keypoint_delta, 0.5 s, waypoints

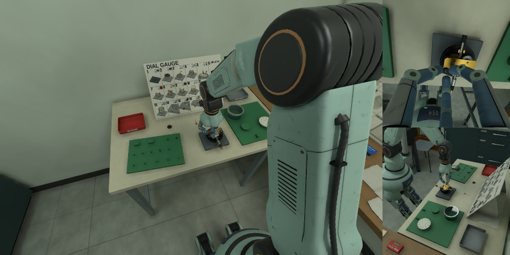R 90 564 445, 7 100 5, 99 -6 -8, 14, tips 0 -16 146, 13 8 146, -13 8 146. Base. Head -17 50. Camera 649, 0 77 64, 100 0 0

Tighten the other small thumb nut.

R499498499517501464487499538t500499500i502501501m498502500 B500500500
